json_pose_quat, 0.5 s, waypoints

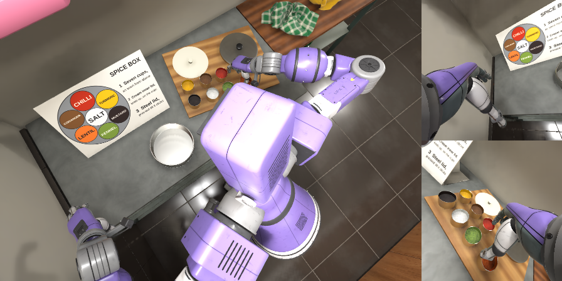R 330 -402 133, 0 0 -100, 99 -14 0, 48, tips 15 4 124, 15 90 126, 6 44 75, -10 40 66. L 391 317 325, 0 0 -100, -100 0 0, 96, tips 15 12 123, 21 -106 124, 4 -106 125, -13 -107 122. Base. Camera 180 131 1060, 9 -24 -97, -84 -54 5
{"right": {"position": [0.330, -0.402, 0.133], "rotation": [0.001, 0.754, 0.657, -0.001], "gripper": 0.048, "thumb": [0.015, 0.004, 0.124], "index": [0.015, 0.090, 0.126], "middle": [0.006, 0.044, 0.075], "ring": [-0.010, 0.040, 0.066]}, "left": {"position": [0.391, 0.317, 0.325], "rotation": [0.000, 0.707, -0.707, 0.000], "gripper": 0.096, "thumb": [0.015, 0.012, 0.123], "index": [0.021, -0.106, 0.124], "middle": [0.004, -0.106, 0.125], "ring": [-0.013, -0.107, 0.122]}, "base": [0.000, 0.000, 0.000]}

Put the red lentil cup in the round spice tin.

{"right": {"position": [0.296, -0.450, 0.102], "rotation": [0.001, 0.762, 0.647, 0.000], "gripper": 0.049, "thumb": [0.015, 0.003, 0.124], "index": [0.015, 0.090, 0.125]}}
